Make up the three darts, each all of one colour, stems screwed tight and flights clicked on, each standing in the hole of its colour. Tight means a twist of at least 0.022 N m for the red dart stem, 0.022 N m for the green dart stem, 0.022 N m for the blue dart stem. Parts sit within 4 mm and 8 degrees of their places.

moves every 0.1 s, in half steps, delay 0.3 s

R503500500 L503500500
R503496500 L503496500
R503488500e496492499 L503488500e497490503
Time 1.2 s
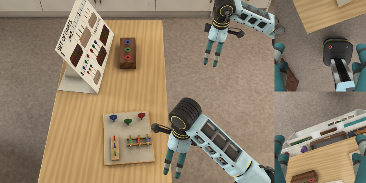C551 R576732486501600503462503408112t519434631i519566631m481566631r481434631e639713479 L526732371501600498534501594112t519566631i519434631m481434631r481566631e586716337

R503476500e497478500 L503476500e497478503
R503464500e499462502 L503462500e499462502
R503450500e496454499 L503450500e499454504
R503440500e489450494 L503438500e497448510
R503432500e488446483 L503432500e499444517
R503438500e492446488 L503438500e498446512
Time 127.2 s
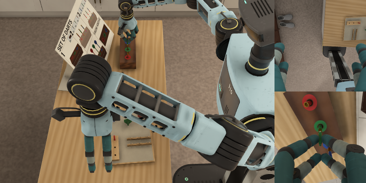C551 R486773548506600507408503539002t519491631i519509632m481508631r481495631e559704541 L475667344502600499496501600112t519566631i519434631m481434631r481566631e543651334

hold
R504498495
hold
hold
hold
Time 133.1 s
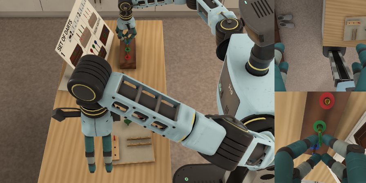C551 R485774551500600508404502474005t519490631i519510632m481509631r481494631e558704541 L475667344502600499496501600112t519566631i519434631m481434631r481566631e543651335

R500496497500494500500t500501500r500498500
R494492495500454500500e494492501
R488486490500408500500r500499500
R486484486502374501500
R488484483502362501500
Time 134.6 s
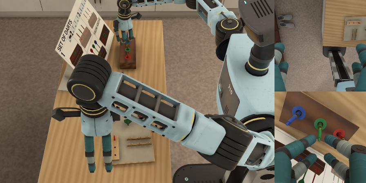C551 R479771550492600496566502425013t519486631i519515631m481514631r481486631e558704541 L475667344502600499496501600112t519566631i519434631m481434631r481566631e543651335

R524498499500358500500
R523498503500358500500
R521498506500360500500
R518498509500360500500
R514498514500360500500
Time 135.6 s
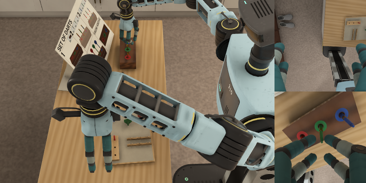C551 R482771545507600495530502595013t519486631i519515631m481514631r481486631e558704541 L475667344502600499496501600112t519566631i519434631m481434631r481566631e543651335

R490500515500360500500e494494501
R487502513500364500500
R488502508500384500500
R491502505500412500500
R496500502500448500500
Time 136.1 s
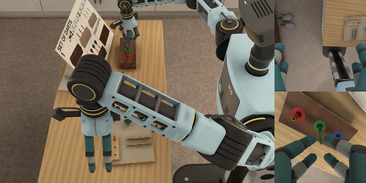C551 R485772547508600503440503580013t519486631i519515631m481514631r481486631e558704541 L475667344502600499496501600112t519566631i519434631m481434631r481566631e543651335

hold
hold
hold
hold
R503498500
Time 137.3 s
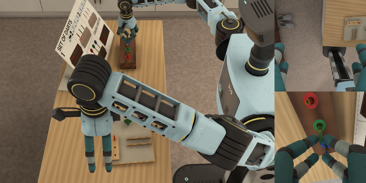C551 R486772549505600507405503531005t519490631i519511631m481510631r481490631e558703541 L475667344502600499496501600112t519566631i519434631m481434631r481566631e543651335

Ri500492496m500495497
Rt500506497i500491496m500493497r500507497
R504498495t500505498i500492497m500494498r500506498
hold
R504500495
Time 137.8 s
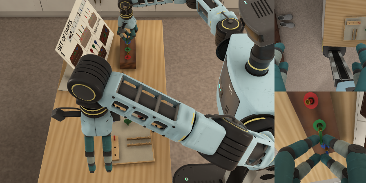C551 R486772549505600507405503531002t519492631i519510631m481507630r481494630e558703541 L475667344502600499496501600112t519566631i519434631m481434631r481566631e543651335

R504500495502508501500
R509500492502548501500
R514500488500596500500
R517500485500630500500
R515500484500644500500
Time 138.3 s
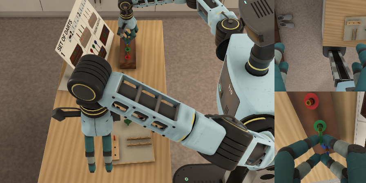C551 R486773549505600507406503534001t519492631i519510631m481506631r481494631e558703541 L475667344502600499496501600112t519566631i519434631m481434631r481566631e543651335

R512500482500646500500
R509500479500646500500
R506500477500646500500
R500500477500646500500
R495500478500646500500e497496500
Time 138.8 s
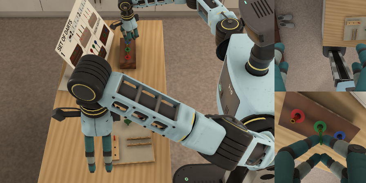C551 R485773546509600501464502593001t519492631i519510631m481506631r481494631e558704541 L475667344502600499496501600112t519566631i519434631m481434631r481566631e543651335

R491500480500646500500e496494499
R485500483500646500500
R484500487500646500500
R482500493499646502500
R483500496499646502500
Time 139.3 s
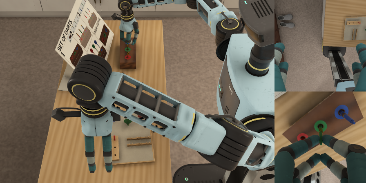C551 R482773545504600493567503575001t519492631i519510631m481506631r481494631e558704541 L475667344502600499496501600112t519566631i519434631m481434631r481566631e543651335

R482500501499646502500
R483500505500646500500
R484500510500646500500
R486500514500646500500
R489500517502646501500
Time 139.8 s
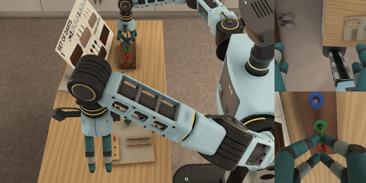C551 R479773548494600493593503464001t519492631i519510631m481506631r481494631e558704541 L475667344502600499496501600112t519566631i519434631m481434631r481566631e543651335

R493500518502646501500
R498500519502646501500
R503500518499648502500e496494502
R507500516499648502500
R510500516500646503500
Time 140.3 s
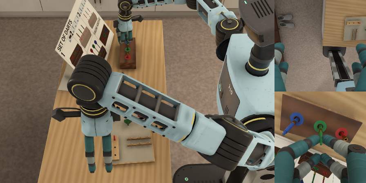C551 R481773551492600503511503401001t519492631i519510631m481506631r481494631e558704541 L475667344502600499496501600112t519566631i519434631m481434631r481566631e543651335

R514500514502646501500
R517500511500638500500
R513500506500598500500
hold
hold
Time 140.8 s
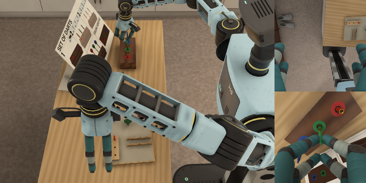C551 R484773551497600508422503437001t518492631i519510631m481506631r481494631e558703541 L475667344502600499496501600112t519566631i519434631m481434631r481566631e543651335

hold
R503500500500500500500
Rt500504499i500494498m500496498r500504498
Rt500501499i500498499m500499499r500501499
Rt500499500i500501500m500501500r500499500
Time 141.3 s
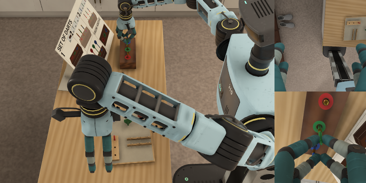C551 R485773550500600509403503476001t518492631i519510631m481506631r481494631e558704541 L475667344502600499496501600112t519566631i519434631m481434631r481566631e543651335

Rt500497500i500503500m500503500r500497500
Rt500495500i500505500m500505500r500495500
hold
Ri500501500m500504500r500496500
Rr500497500
R501496496500492500500t500499500
R495494493500452500500m500501500
R488490490500408500500
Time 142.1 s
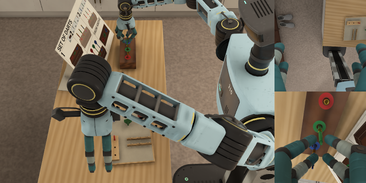C551 R485773550501600509403503475012t519487631i519515631m481512631r481489631e558704541 L475667344502600499496501600112t519566631i519434631m481434631r481566631e543651335

R486490486502374501500
R487490484502362501500
R489492481502358501500
R493494479501358498500
R500496477501358498500e494496501
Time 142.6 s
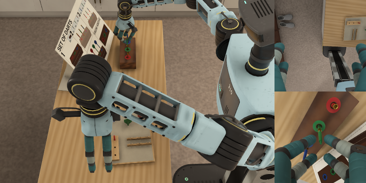C551 R484772551497600508423503437012t519486631i519514631m481513631r481487631e558704541 L475667344502600499496501600112t519566631i519434631m481434631r481566631e543651335

R503498477500358500500e496494499
R508498478500358500500
R512498479500360500500
R517498483500360500500
R520498485500358500500
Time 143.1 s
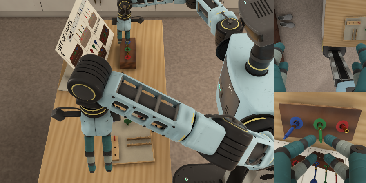C551 R480771551491600502518503402012t519486631i519514631m481514631r481487631e558703541 L475667344502600499496501600112t519566631i519434631m481434631r481566631e543651335

R522498489500358500500
R523498493500358500500
R524498499500358500500
R522498505500358500500
R521498509500358500500
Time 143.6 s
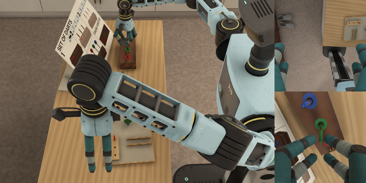C551 R479771547495600493595503468012t519486631i519514631m481514631r481486631e558703541 L475667344502600499496501600112t519566631i519434631m481434631r481566631e543651335

R520498511500358500500
R516498513500358500500
R513498516500358500500e494496501
R508498519500360500500e494496498
R503496518500360500500e496494499
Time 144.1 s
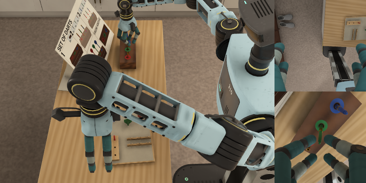C551 R481771545504600492566503575012t519486631i519514631m481514631r481486631e558704541 L475667344502600499496501600112t519566631i519434631m481434631r481566631e543651335

R498498519500358500500
R495500516503358500500
R490500515502358501500
R488502511502362501500
R490502510500384500500
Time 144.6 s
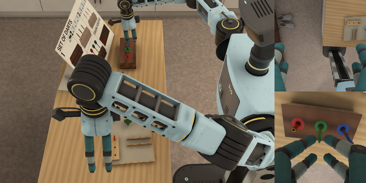C551 R485771546509600500466503594012t519486631i519514631m481514631r481486631e558703541 L475667344502600499496501600112t519566631i519434631m481434631r481566631e543651335

R491504505501414498500
R494500501500450500500
hold
R501498498
hold
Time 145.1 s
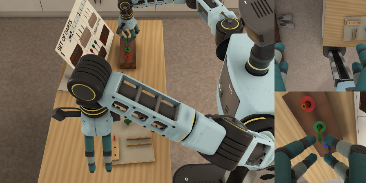C551 R486772548506600507408503539012t519486631i519514631m481514631r481486631e558704541 L475667344502600499496501600112t519566631i519434631m481434631r481566631e543651335

hold
Rt500504500i500496500m500496500r500504500
hold
Rt500504500i500496500r500504500
Rt500504500i500495500m500496500r500504500
Rt500504500m500496500r500504500
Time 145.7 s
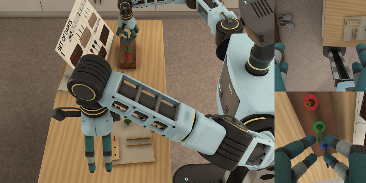C551 R485773549505600507405503530008t519488631i519512631m481512631r481488631e558704541 L475667344502600499496501600112t519566631i519434631m481434631r481566631e543651335

Rt500499500i500501500m500496500r500504500
Ri500501499m500496500r500504500
R506498499t500504498i500493497m500497498r500504498
R507500501t500506498i500491497m500495497r500505497
R507500501
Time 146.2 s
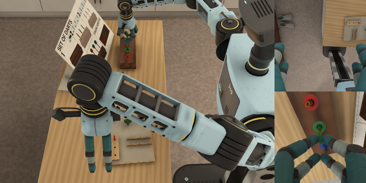C551 R485772549505600507405503530003t518490631i519510632m481507631r481493631e558704541 L475667344502600499496501600112t519566631i519434631m481434631r481566631e543651335

R506502499500508500500
R511502496500548500500
R516502493500594500500
R518500487500630500500
R518500484500644500500
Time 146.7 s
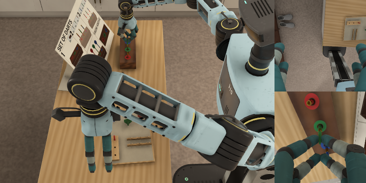C551 R486773549505600507405503531001t518491631i519508631m481506630r481494630e558704541 L475667344502600499496501600112t519566631i519434631m481434631r481566631e543651335

R513500480500648500500
R509502479500648500500e494496501
R505502478500646500500
R500500477500646500500
R496500479500646500500
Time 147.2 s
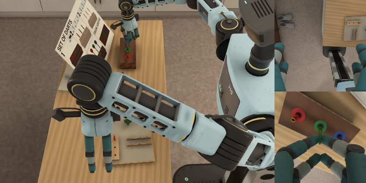C551 R485773546508600501462502593001t518491631i519508631m481506630r481494630e559704541 L475667344502600499496501600112t519566631i519434631m481434631r481566631e543651335

R492500481498646499500
R487500484498646499500
R484500487500646500500
R482500491500648500500
R481500495500648500500
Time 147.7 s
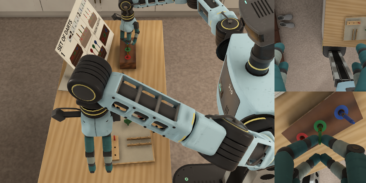C551 R482773545504600493565503576001t518491631i519508631m481506630r481494630e559704541 L475667344502600499496501600112t519566631i519434631m481434631r481566631e543651334

R480500502499646502500
R482500506499646502500
R484500510502646501500e497496500
R486500514500646500500e496494499
R489500517500646500500
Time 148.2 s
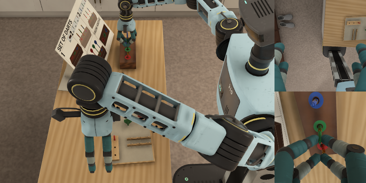C551 R479773548495600493594503465001t518491631i519508631m481506630r481494630e558704541 L475667344502600499496501600112t519566631i519434631m481434631r481566631e543651334

R492500519499646502500
R498502519502646501500
R502502520502646501500
R506500518502646501500
R509500518500646503500
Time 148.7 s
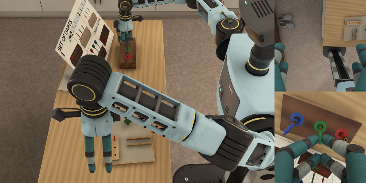C551 R481773551492600502512503401001t518491631i519508631m481506630r481494630e558704541 L475667344502600499496501600112t519566631i519434631m481434631r481566631e543651334

R514502514500646503500
R517502511500638500500
R515500507500598500500
R507500503500552500500
hold
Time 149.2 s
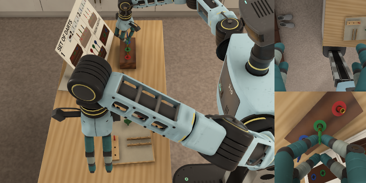C551 R484773552497600509423503436001t518491631i519508631m481506630r481494630e558704541 L475667344502600499496501600112t519566631i519434631m481434631r481566631e543651335

hold
hold
Rt500503499i500495498m500497499r500503499
Rt500501500i500498500m500499500r500501500
Rt500499500i500501500m500501500r500499500
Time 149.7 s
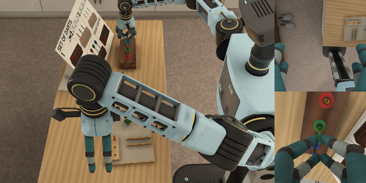C551 R485773551501600509403503475002t518491631i519509631m481507631r481493631e558704541 L475667344502600499496501600112t519566631i519434631m481434631r481566631e543651335

Rt500497500i500503500m500503500r500497500
Rt500496500i500504500m500504500r500496500
hold
Ri500503500m500504500r500496500
hold
R503498497500492500500r500497500
R495494493500452500500m500502501
R489492488500408500500e497494500
